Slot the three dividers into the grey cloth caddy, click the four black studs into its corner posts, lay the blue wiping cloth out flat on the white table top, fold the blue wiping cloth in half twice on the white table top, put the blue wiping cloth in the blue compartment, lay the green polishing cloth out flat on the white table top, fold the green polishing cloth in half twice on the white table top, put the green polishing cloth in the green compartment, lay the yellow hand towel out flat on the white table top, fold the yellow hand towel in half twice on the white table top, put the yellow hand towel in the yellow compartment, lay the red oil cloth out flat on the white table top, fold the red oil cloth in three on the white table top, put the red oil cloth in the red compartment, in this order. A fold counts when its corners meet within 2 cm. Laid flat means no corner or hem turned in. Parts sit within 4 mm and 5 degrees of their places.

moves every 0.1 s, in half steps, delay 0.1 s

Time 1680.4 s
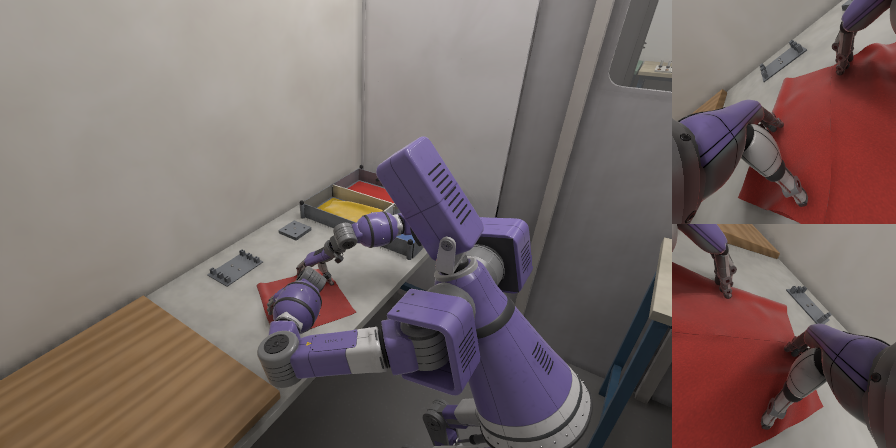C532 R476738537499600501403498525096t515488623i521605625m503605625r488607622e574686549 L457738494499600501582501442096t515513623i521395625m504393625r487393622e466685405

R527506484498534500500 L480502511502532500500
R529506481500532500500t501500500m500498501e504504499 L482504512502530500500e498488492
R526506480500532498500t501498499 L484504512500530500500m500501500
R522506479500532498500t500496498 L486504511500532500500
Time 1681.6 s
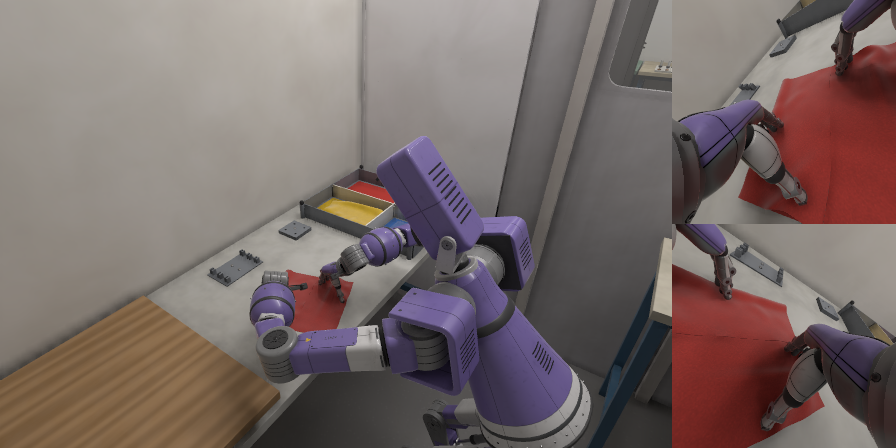C532 R490738523498600501442498581096t514487623i521605625m504607625r488607622e568692544 L448738503500600501526501403096t515512623i521395625m504394626r487393622e466682406

R514506470500530498500 L499506515500528500500
R512506471500528498500 L501506514500528500500t500499501
R509506477500522498500e476506483 L501506512500524498500m499500500
R509506484500518498500t501500500 L502504510500516498500
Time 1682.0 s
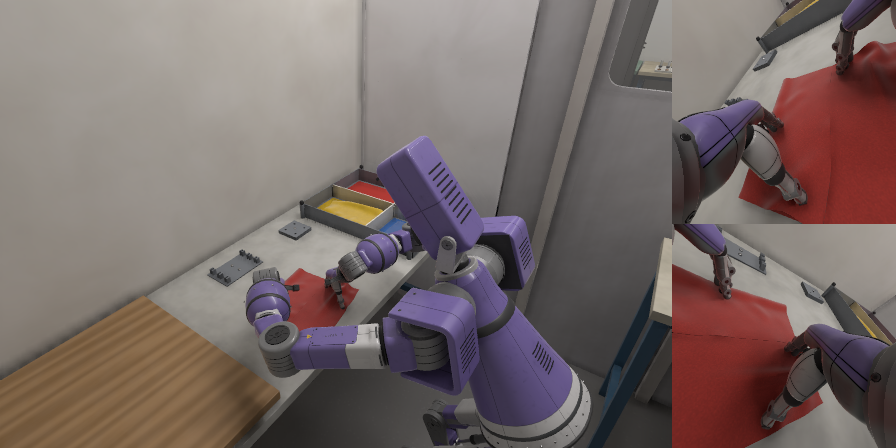C532 R493738517499600501461498592096t515489623i521605625m504606625r488607622e562695540 L448738506500600502504502400096t515513623i521395625m504394626r487393622e466683410

R506506490e488498494 L503504505500510500500
Rt501500500
Rt501500500
Lt500497501
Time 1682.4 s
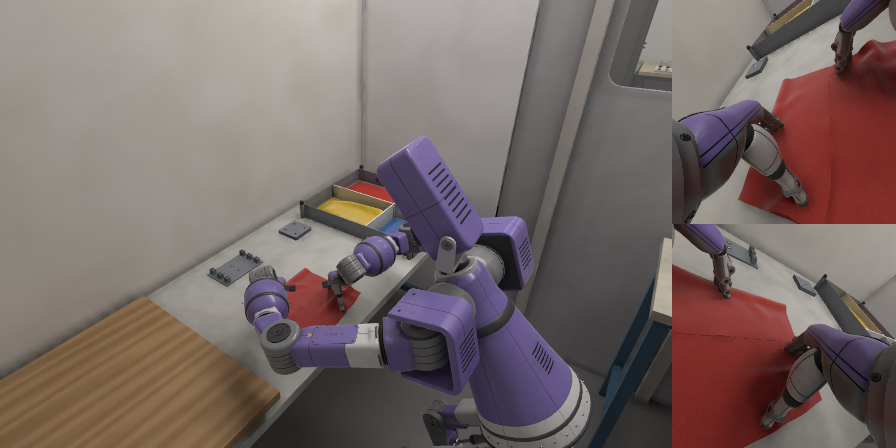C532 R494738514500600502468498595096t515488623i521605625m504606625r488607622e560694539 L448738507500600502496502400096t515513623i521395625m503393626r487393622e467684412

Rm500498500 Lm501501500
Rt501500500
Lm501501500
Rm501498500 Lm500501500
Lt499497501
Rm501498501 Lm500501500
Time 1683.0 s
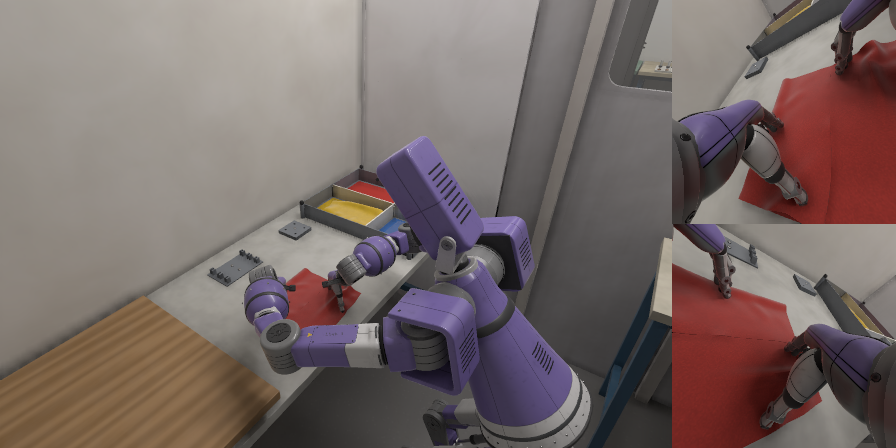C532 R494738514500600502468498595096t516488623i521605625m504606625r488607622e560694539 L448738507500600502496502400096t515513623i521395625m504394625r487393622e467684412

Rt499500500
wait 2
Rm500499501
hold
R500496500 L498498502
R500484500e497482505 L498488502
R498468500e492464510 L502476500500500500500m500500499
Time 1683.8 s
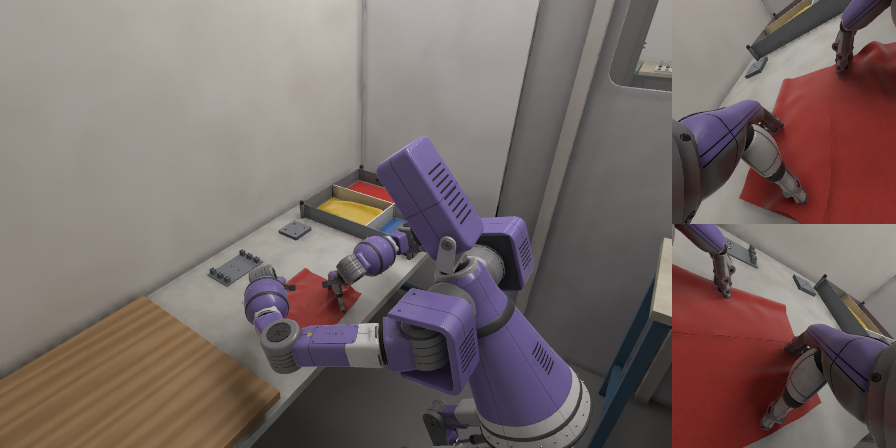C532 R495737514500600502468499595096t515488623i521605625m504605626r488607622e560694539 L448737507500600501496501400096t515511623i521395625m504394625r487393622e467683412

R500456502t500502500i500499500m500499499r500498500e492452512 L503464497t501500500i500499500m500499500r500501500e495476495
R501458506500492502500t500501500i500501500m500501499r500500499e502448516 L506464490500490500500t501501500m500499500
R499466513503480503500t500501500i499500500m500500499r500499500e513448524 L510470481502478502500i500501500m500501500r500502500
R498478519505474503500t500499500i500503499m500501500r500501500 L516482472504472501500i500501500m500501500r500501500
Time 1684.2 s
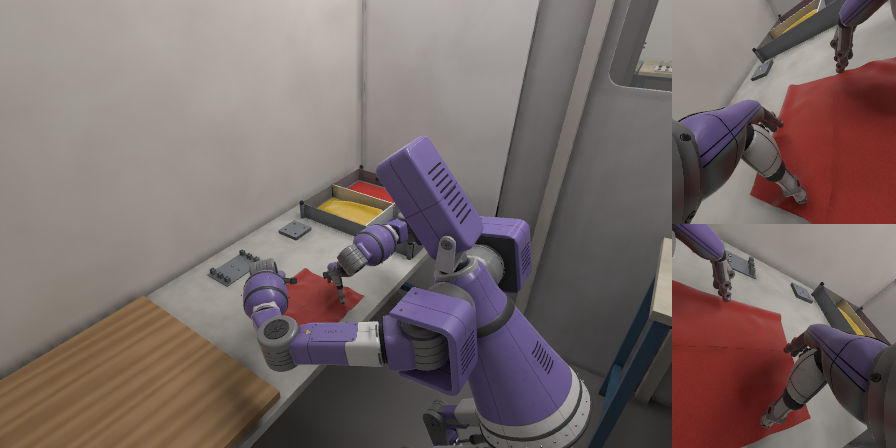C532 R494729515499600502464498593096t515489623i521602625m504605625r488606621e559685541 L449730506500600502501502400096t515511623i521395624m504394625r487394622e466679410

R497482521505470503500t500502501i500501500m500498500r500498500e532472524 L519484467507468503500m500501500
R497486521503470503500t500500501i500501499m499500500r500499500 L520484469507468503500i500499500
R498488521503470503500t500501501i501500500m500499500r500499500 L522484469504468501500t500499500i500501500m500502500r500501500
R498488521505470503500i500501500r500501500 L521486467504466499500i500501500m500501500r500500499
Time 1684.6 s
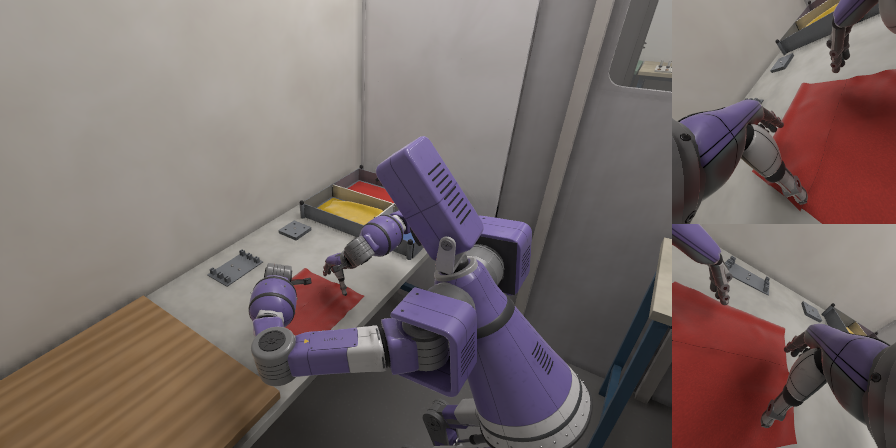C532 R494725520496600505444494583096t515489623i521603625m504604625r488604622e565678547 L453727499496600506525507403096t515511623i521395624m504395625r487395622e465676399

R499486523505470503500r499500500 L521484467504466501500i500501500m500501500r500501500
R497486523503470505500r500499500 L521484467504468501500
R497488525503470505500i500499500r500499500 L521484467504468501500t499499501i500501501m500502501r500502500
R497488525505470505500 L520484469506466501500t499500500i500500501m500501500r500501500e502494479
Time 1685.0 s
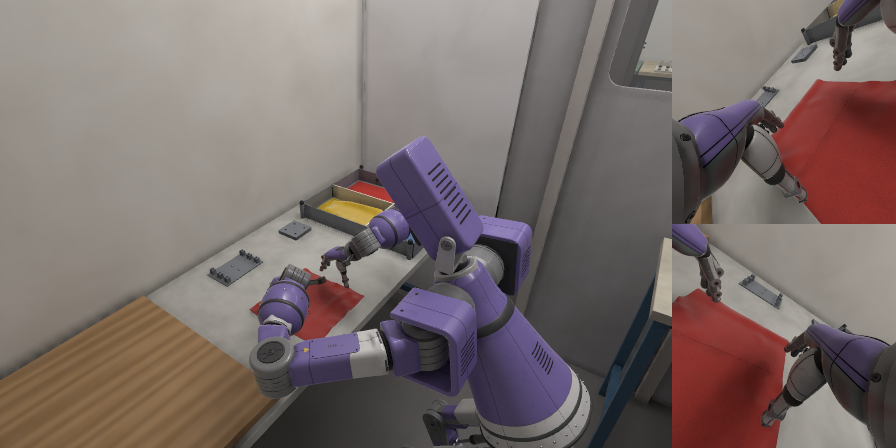C532 R493722525491599507427489567096t515490624i521604625m504604625r487604622e574676551 L457723492494599508548510413096t516510623i521396625m504396625r487396622e465676392

R497488523505470503500m500499500e542484513 L518484471504466501500t500499500i500501500m500501500
R498490519503474503500 L517486476504472501500r500499500
R497490515503482503500 L513492483502480502500
R498494509500488502500i500504499 L506496488500488502500m500499500
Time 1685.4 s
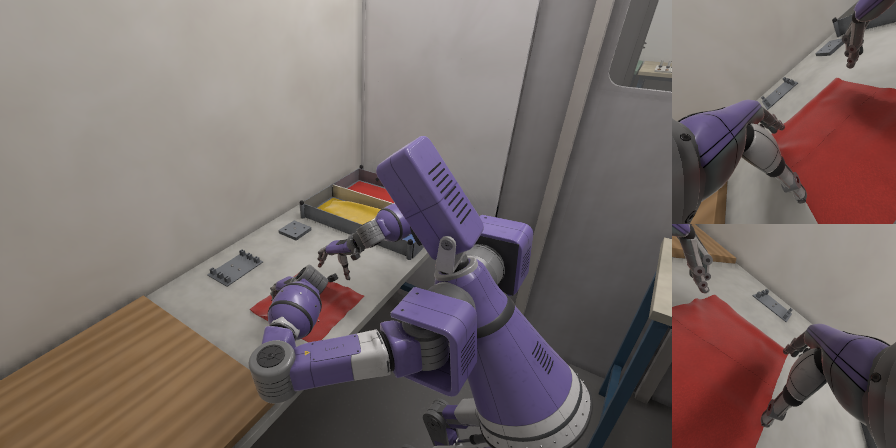C532 R492720529488599508415486551096t515490624i521599626m504603625r487604622e583673554 L461720486490599511566515426095t515509623i521401626m504397625r487396621e465675388

L501498496
hold
R500500500
hold
hold
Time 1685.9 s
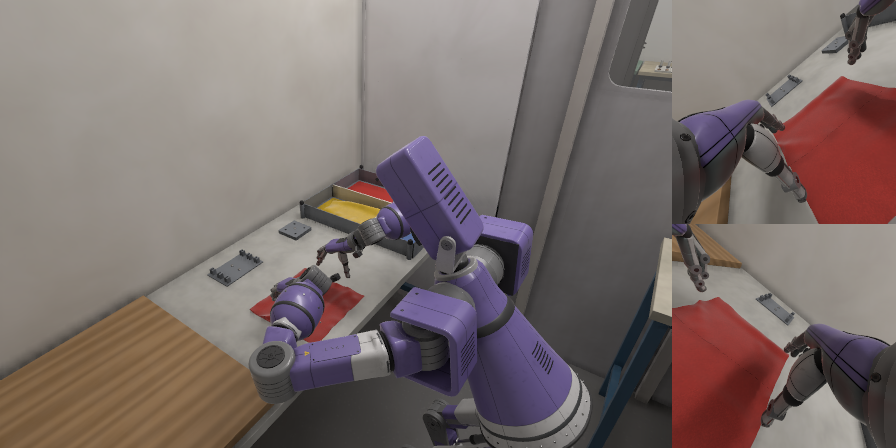C532 R492719530487599507413485548096t515490624i521603625m504603625r487604622e585673554 L462719485489599511568515429095t515509624i521402626m504396625r487396621e465675388

hold
L502498502
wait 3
B494499500
B481498500
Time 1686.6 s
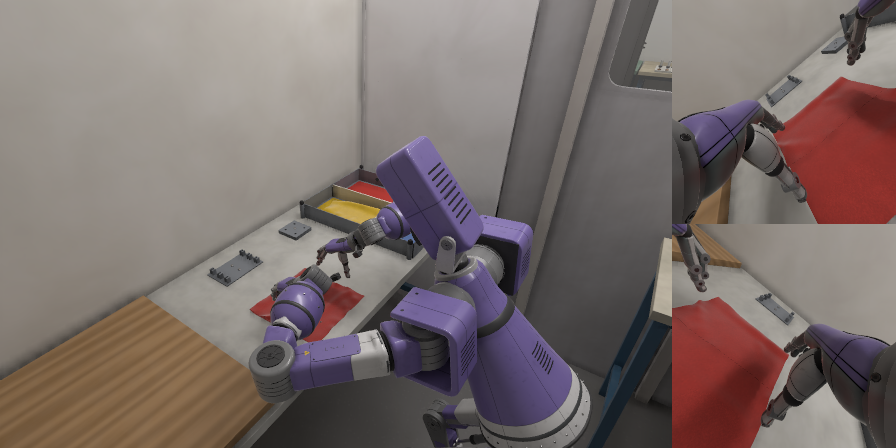C532 R492719530487599507413485548096t515490624i521603625m504603625r487604622e585673554 L462719485489599511568515429095t515509624i521402626m504396625r487396621e465675389

B465496500
B453495499
B448495499
B452495499
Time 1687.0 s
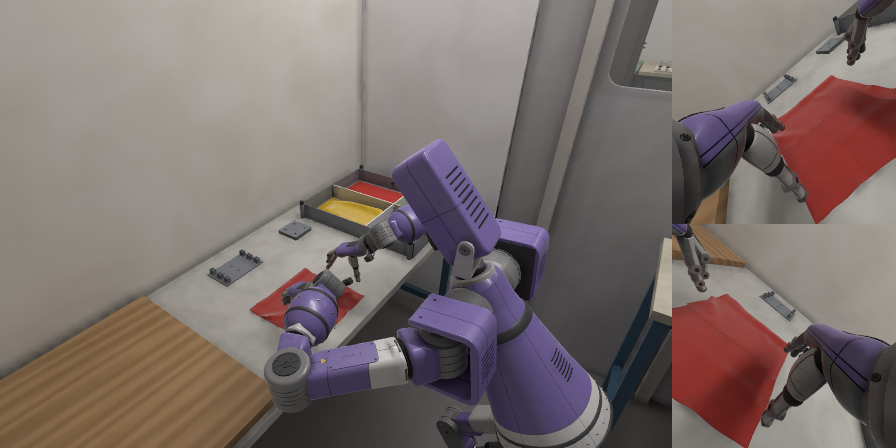C532 R503719524487599507413485548096t515490624i521603625m504603625r487604622e597673547 L473719479490599510568515429095t515509624i521401626m504396625r487396621e477675382

B462496500
B478497500
hold
L495504503500500498500
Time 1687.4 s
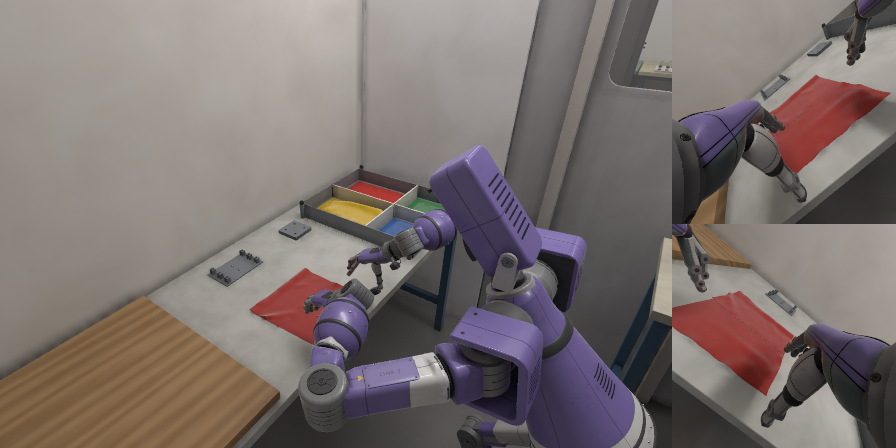C532 R519719514486599507413485548096t515490624i521603625m504603625r487604622e612673538 L489719470489599511568515429095t515509624i521401626m504396625r487396621e491675373

hold
hold
hold
hold
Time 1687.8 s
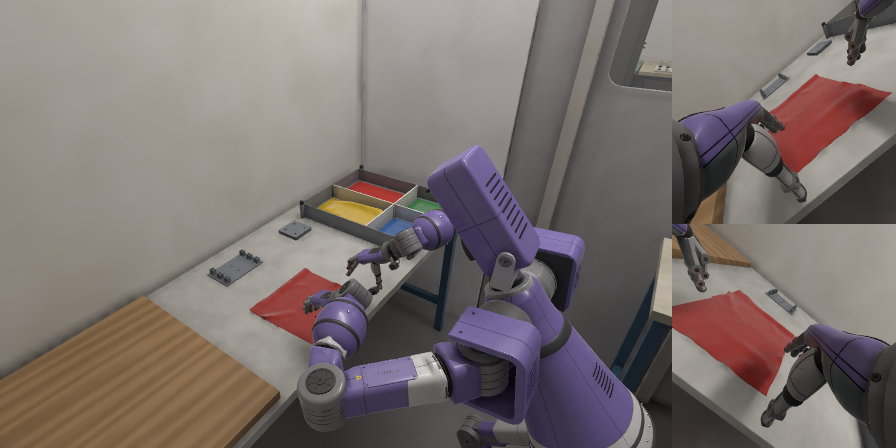C532 R518719515487599507413485548096t515490624i521603625m504603625r487604622e611673539 L488719470490599511568515429095t515509624i521401626m504396625r487396621e491675373

hold
hold
Lt501501500
hold
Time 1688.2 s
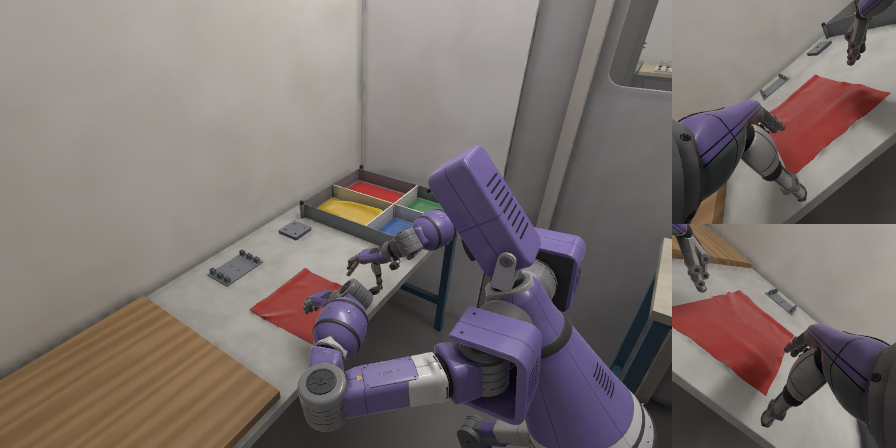C532 R518719515487599507413485548096t515490624i521603625m504603625r487604622e611673539 L488719470490599511568515429094t515508624i521401626m504396625r487396621e491675373

R502506498 L500504498t499501500
R503518495 L499516494
R506534490 L500534490t499500500
R510550488 L498552482
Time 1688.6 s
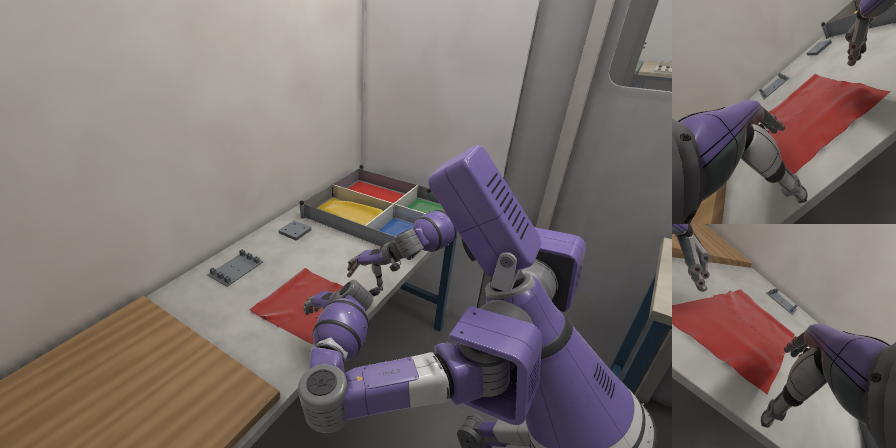C532 R519721515487599507413485548096t515490624i521603625m504603625r487604622e612674539 L488721470490599511568515428096t515510624i521401626m504396625r487396621e491676373

R509560486 L498562480
R509562484 L498562482
R507552486e499522496 L499552488
R506536490 L500534492
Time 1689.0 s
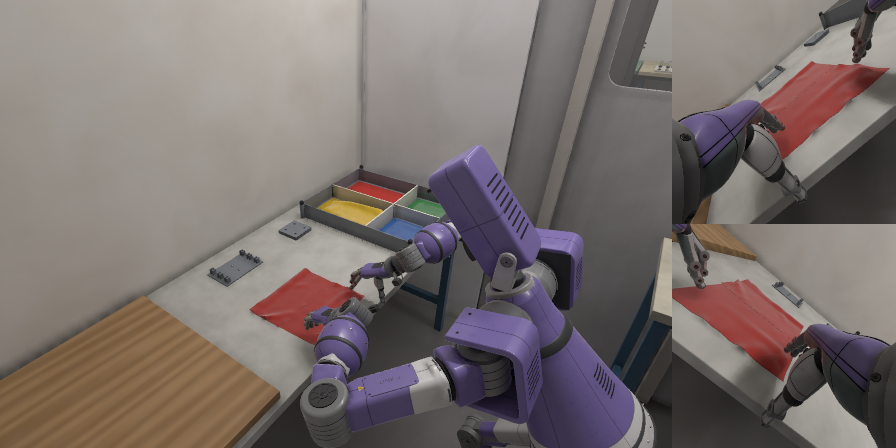C532 R520733512487599507413485548096t515490624i521603625m504603625r487604622e612681538 L487733466490599511568515428096t515510624i521401626m504396625r487396621e493682369

R505524495 L501522494
R504518499 L500516498
R502516500 L500514500
R500512500 L500512500
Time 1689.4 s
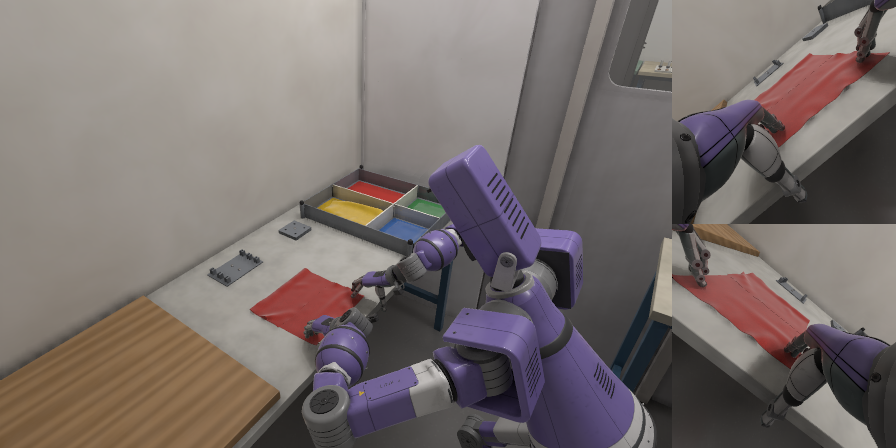C532 R521739510487599507413485548096t515490624i521603625m504603625r487604622e612683537 L487739465490599511568515429096t515510624i521401626m504396625r487396621e494684368

R500508500 L500508500i500495499e498498502
L500508500
Li500496499
Lm500501500
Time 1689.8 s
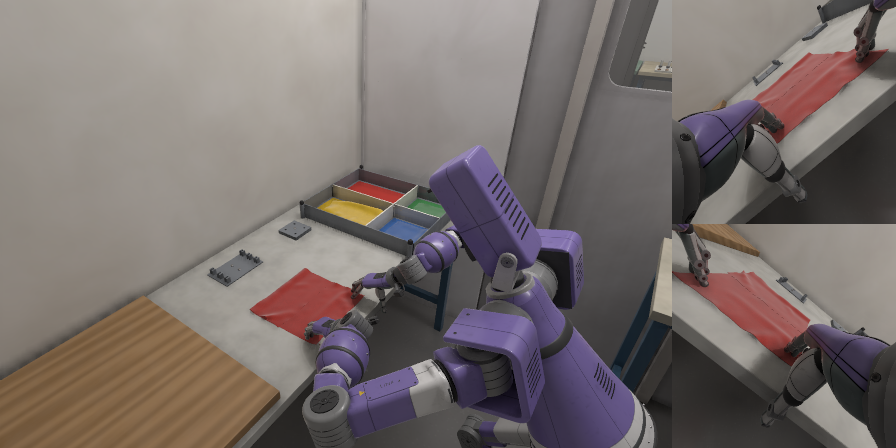C532 R521740510486599508414484548096t515490624i521603625m504604625r487604622e612685537 L487740465489599511568516429096t515510624i521397625m504396625r487396621e494685368

hold
Li500501500m500502501
R503506497m499498501 L503504497
R509504494 L509504494
R514506489i501499500 L514504491m500503501
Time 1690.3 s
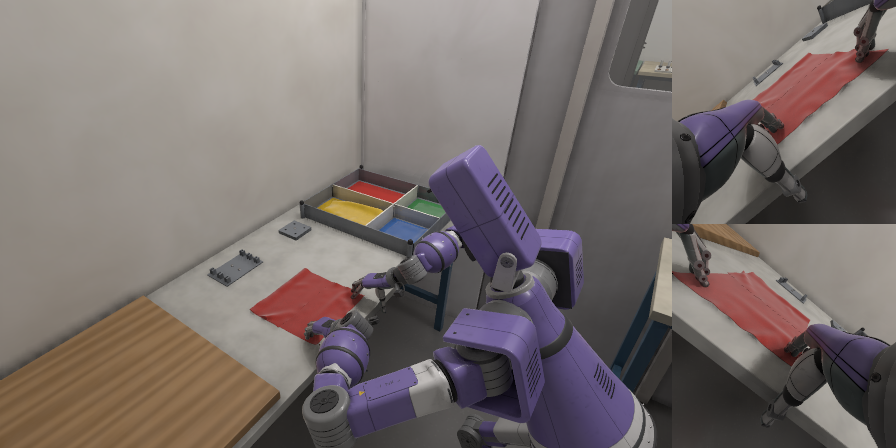C532 R522740510486599508414484548096t515490624i521604625m504605625r487604622e612685537 L488740465489599511568516429096t515510624i521398625m504396625r487396621e494685368

R519506485 L519504485
R523506483m501496501 L521506483i501497499
R523506483 L521506483
R523506483m501495501 L521506483i501496499
